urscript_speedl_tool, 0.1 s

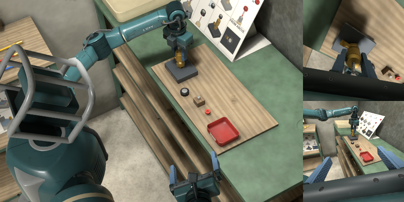R -18 1166 792, -4 20 98, 95 -30 10, 110. L -45 1327 1397, 0 100 0, 72 0 -69, 33. Base. Camera 2277, -9 75 66, 99 11 0

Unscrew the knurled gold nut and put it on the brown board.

speedl(in_tool([0.000, 0.000, 0.000, 0.00, 0.00, 0.00]), a=5) # right
rq_move(0) # right
speedl(in_tool([0.000, 0.000, 0.000, -0.01, 0.00, -2.11]), a=5) # left
rq_move(253) # left
set_base([0.000, 0.000, 0.00])
